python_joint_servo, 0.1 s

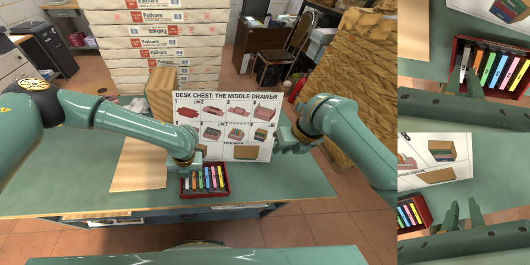R joints 29 49 -23 128 110 -141 101, 394 -290 165, 17 1 -98, -2 -100 -1, 20. L joints 92 15 -116 108 100 -77 118, 358 35 74, -1 0 -100, -1 -100 0, 15. Torso joints 377. Base. Head -2 50. Camera 130 -3 589, 64 -2 -77, -3 -100 0
right.servo_j([0.505, 0.862, -0.398, 2.234, 1.918, -2.454, 1.760])
right.gripper.move(0.020)
left.servo_j([1.608, 0.259, -2.027, 1.887, 1.748, -1.349, 2.056])
left.gripper.move(0.015)
torso.move(0.377)
base.move(0.000, 0.000, 0.000)
head.move(-0.032, 0.875)

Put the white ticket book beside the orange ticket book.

right.servo_j([0.505, 0.862, -0.398, 2.233, 1.918, -2.454, 1.760])
left.servo_j([1.647, 0.252, -1.985, 1.881, 1.825, -1.394, 1.857])
